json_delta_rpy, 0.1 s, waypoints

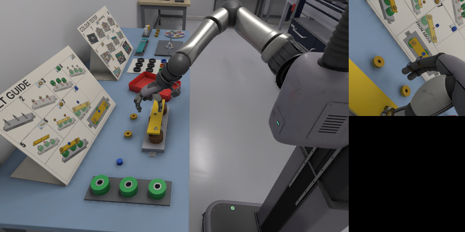R 503 -143 909, 1 1 -100, 100 3 1, 60, tips 12 3 104, 20 75 106, 6 76 105, -8 34 55. Base. Camera 374 466 1396, 5 -77 -64, -100 -9 3

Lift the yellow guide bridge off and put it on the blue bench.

{"arm": {"position": {"x": -24.7, "y": -12.8, "z": -27.5}, "rotation": {"roll": -0.5, "pitch": 0.4, "yaw": -0.5}, "grip": 0.75, "thumb": {"thumb_x": 0.1, "thumb_y": -0.4, "thumb_z": 0.0}, "index": {"index_x": 0.0, "index_y": 0.3, "index_z": 0.0}, "middle": {"middle_x": 0.0, "middle_y": 0.3, "middle_z": 0.0}, "ring": {"ring_x": 0.0, "ring_y": 0.0, "ring_z": 0.2}}, "base": {"forward": 0.2, "left": 0.1, "turn_left": 0.0}}
